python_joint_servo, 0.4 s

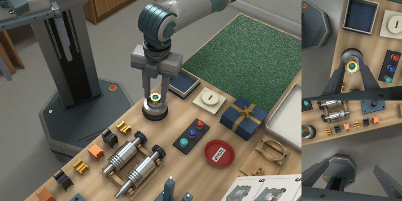R joints 107 34 -82 113 -70 100 -98, 506 -131 268, 0 0 -100, 0 -100 0, 128. L joints 82 34 -80 107 -95 97 25, 579 142 77, 0 0 -100, 74 67 0, 40. Torso joints 680. Base. Camera 1026 -111 698, -55 29 -78, 47 88 0
right.servo_j([1.866, 0.595, -1.428, 1.980, -1.221, 1.749, -1.707])
right.gripper.move(0.128)
left.servo_j([1.433, 0.590, -1.398, 1.867, -1.657, 1.691, 0.428])
left.gripper.move(0.040)
torso.move(0.680)
base.move(0.000, 0.000, 0.000)

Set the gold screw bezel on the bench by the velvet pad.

right.servo_j([1.864, 0.595, -1.429, 1.982, -1.223, 1.747, -1.706])
left.servo_j([1.458, 0.590, -1.435, 1.860, -1.642, 1.667, -0.561])
torso.move(0.681)
